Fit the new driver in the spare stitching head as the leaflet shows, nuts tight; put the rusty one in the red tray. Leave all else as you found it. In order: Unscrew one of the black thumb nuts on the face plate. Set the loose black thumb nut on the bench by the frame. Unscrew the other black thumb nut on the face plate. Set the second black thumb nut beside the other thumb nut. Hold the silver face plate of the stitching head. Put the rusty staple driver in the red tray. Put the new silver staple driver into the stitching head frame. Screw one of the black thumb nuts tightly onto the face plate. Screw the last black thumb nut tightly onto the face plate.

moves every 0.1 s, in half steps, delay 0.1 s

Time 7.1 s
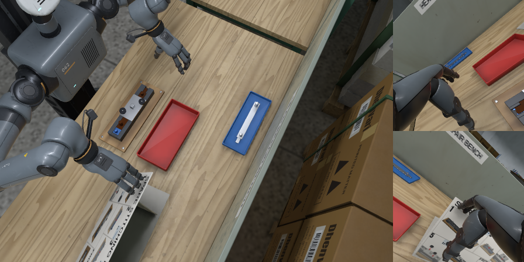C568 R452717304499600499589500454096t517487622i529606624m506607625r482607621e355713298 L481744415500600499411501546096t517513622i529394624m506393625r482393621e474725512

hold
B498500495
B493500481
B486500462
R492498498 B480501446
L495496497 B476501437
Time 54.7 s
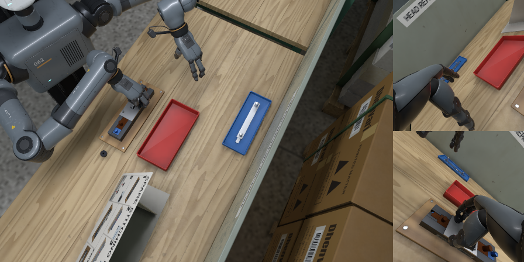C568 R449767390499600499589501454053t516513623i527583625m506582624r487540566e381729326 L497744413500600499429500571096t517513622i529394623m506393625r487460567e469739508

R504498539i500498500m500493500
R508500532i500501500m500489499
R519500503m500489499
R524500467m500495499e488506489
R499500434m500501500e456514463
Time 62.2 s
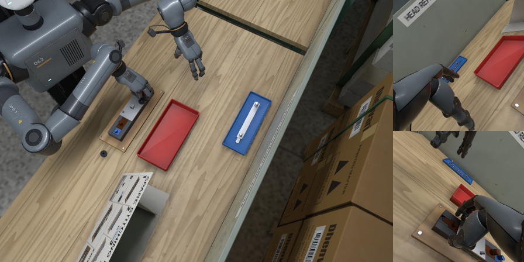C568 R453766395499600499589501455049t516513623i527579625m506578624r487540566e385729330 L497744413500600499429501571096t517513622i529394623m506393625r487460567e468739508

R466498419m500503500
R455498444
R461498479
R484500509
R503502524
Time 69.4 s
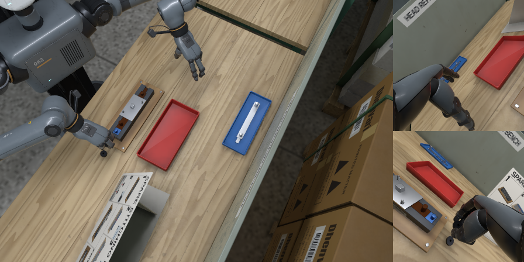C568 R423760340500600499592500462015t517529623i525561625m506561624r486543556e324727311 L497744413500600499429501571096t517513622i529394623m506393625r487460567e468739508

R444506414500510500500
R458532435500508500500
R476560460500506500500
R491576482
R500576496
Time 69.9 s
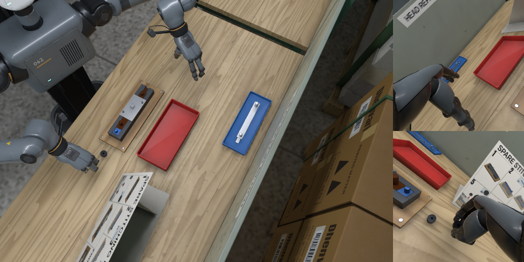C568 R412771323500600500589500455015t517529623i525561625m506561624r486543556e303722318 L497744413500600499429500571096t517513622i529394623m506393625r487460567e468739508

R501556503
R497534501
R497514501
R499504502
hold
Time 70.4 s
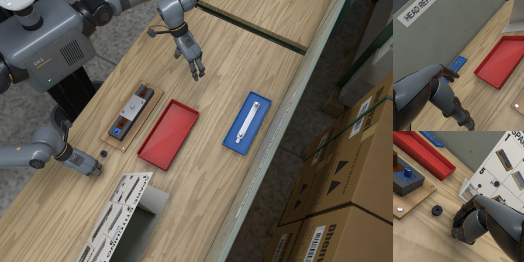C568 R412780323500600499589500455015t517529623i525561625m506561624r486543556e303725318 L497744413500600499429501571096t517513622i529394623m506393625r487460567e468739508

hold
Rt501510497i500494498m500495498
R500498500t500499500i500499500m500499500
Ri500501500m500501500
R500494500t500499500i500502500m500502500
R502478501t500499500i500502500m500503500
R502458501t500498500i500503500m500503500
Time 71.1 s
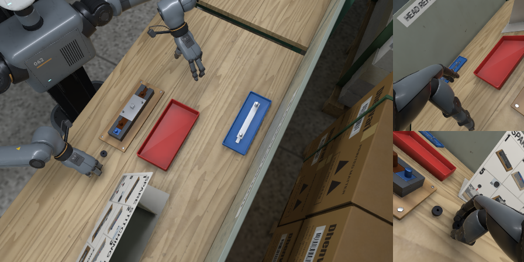C568 R412778323500600499589500455020t517527623i525563625m506563625r486543556e303725318 L497744413500600499429500571096t517513622i529394623m506393625r487460567e468739508

R502436501t500492500i501510500m500511500r500499504
R500420500i501510500r500499505
R498428499t500495500r500499505
R498448499r500499505
R498474499r500499505
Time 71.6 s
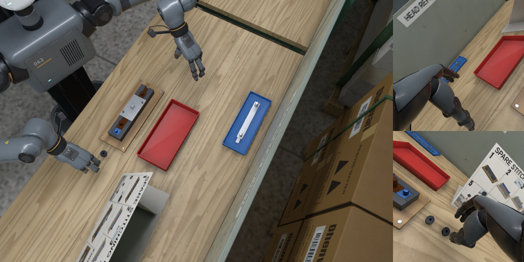C568 R412761323500600499589500455038t517519623i526574625m506574625r487541562e303719318 L497744413500600499429501571096t517513622i529394623m506393625r487460567e468739508

R500492500
hold
Rr500500501
hold
Rt500497501i500504501m500496498
Rt500487502i501515502m500483487
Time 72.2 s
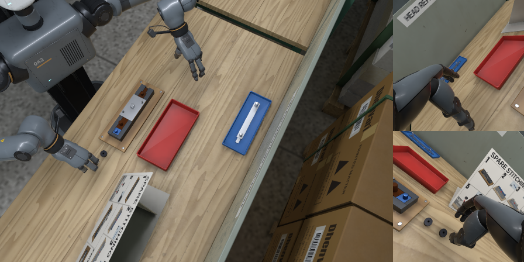C568 R412759323500600499589500455039t517518624i526575625m506573624r487541566e303719318 L497744413500600499429500571096t517513622i529394623m506393625r487460567e468739508

Rt500477500i502524500m500471468
Rt500474498i502525498m500477460
Rt500481497m500489467
Rm500497486
Rm500499494
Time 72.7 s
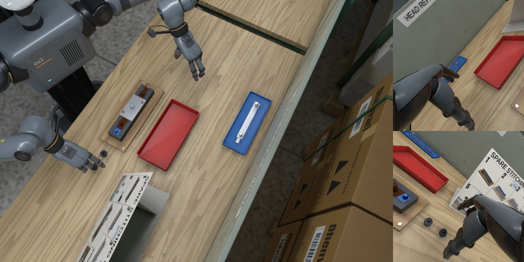C568 R412759323500600499589500455068t516489623i529604624m506544579r487541567e303719318 L497744413500600499429500571096t517513622i529394623m506393625r487460567e468739508

Ri500501500m500500497
R501500503t500502500i499493501
R509500516500504500500t501508501i499487501
R520500535500508500500t500511502i498486501m500500499
R532502560500512500500t500514501i499488500
